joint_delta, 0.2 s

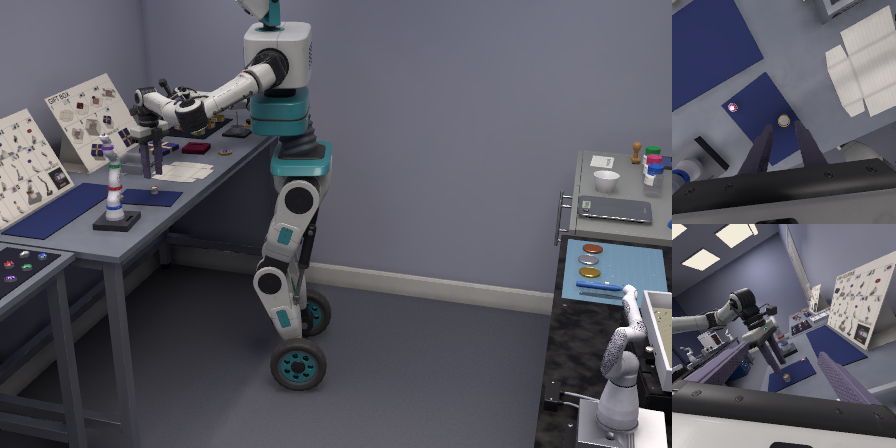R joints 24 27 -31 94 -69 52 -39, 483 23 199, 17 98 -7, 81 -18 -56, 128. L joints 66 47 -75 104 -107 91 21, 447 226 78, 0 1 -100, -55 -83 0, 40. Torso joints 384. Base. Camera -262 2906 1041, 3 -92 -39, -100 -4 0

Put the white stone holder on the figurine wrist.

L496500498498497495499500 B500500500
